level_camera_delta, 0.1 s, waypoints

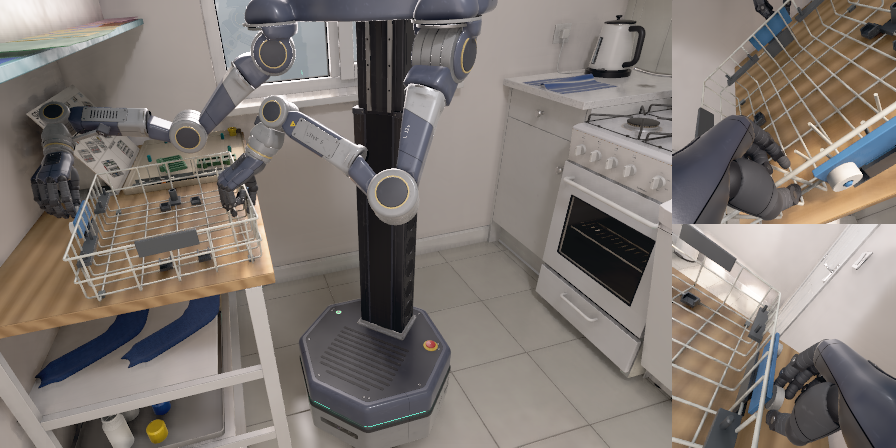R -632 413 840, 9 97 -24, 20 -25 -95, 21, tips 15 27 125, 21 65 126, 4 61 125, -12 58 122, -27 59 109. L -242 431 835, 0 100 0, 95 0 33, 10, tips 15 -29 125, 15 -64 125, 6 -43 75, -10 -40 66, -21 -39 59. Base. Camera 1328, -3 50 87, 100 6 0

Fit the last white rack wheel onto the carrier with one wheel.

R503500501500500500484t501507499i499493499m500499499r500500500l499502500 L500500500500500500499t500500500i500500500m500499501r500501500l499500499 B500500500
